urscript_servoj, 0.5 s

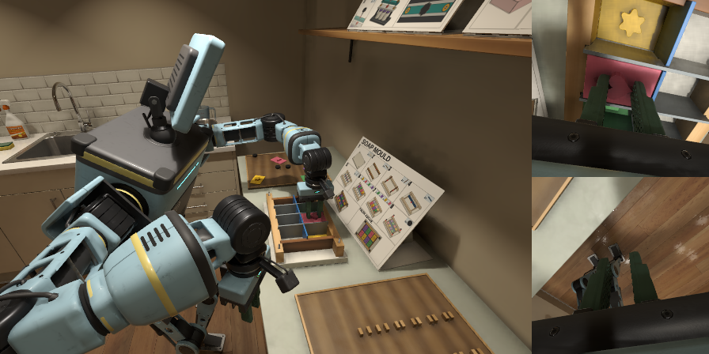R joints 153 69 -112 115 -73 96 59, 420 -360 200, 0 0 -100, -24 -97 0, 22. L joints 121 21 -95 85 95 -88 -13, 545 83 96, 0 0 -100, -97 -24 0, 26. Torso joints 415. Base. Camera 519 -677 674, -15 86 -49, 99 15 -4
servoj([2.6637, 1.2058, -1.9516, 2.0093, -1.2727, 1.6834, 1.0212]) # right
rq_move(204) # right
servoj([2.1099, 0.3709, -1.6534, 1.4829, 1.6617, -1.5288, -0.2263]) # left
rq_move(195) # left
set_torso([0.415])
set_base([0.000, 0.000, 0.0000])

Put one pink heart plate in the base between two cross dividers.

servoj([2.0876, 0.3709, -1.6604, 1.4837, 1.6425, -1.5120, -0.2247]) # left
rq_move(255) # left
set_base([0.000, 0.000, 0.0001])
